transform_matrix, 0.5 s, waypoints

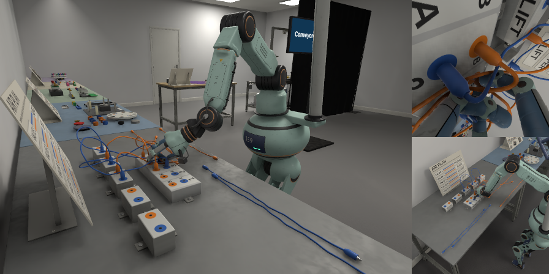R 619 66 57, 67 -46 -58, 48 -33 81, 18, tips 0 28 103, 10 1 142, -11 4 144. Base. Camera 904 837 390, -53 -80 -30, -83 55 1
matrix: 0.564 0.480 0.672 0.619 0.826 -0.332 -0.456 0.066 0.004 0.812 -0.584 0.057; gripper: 0.018; thumb: 0.000 0.028 0.103; index: 0.010 0.001 0.142; middle: -0.011 0.004 0.144
base: 0.000 0.000 0.000

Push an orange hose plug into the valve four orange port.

matrix: 0.565 0.485 0.668 0.620 0.825 -0.332 -0.457 0.064 0.000 0.809 -0.588 0.057; gripper: 0.014; thumb: 0.000 0.029 0.102; index: -0.008 -0.003 0.131; middle: 0.007 -0.004 0.132
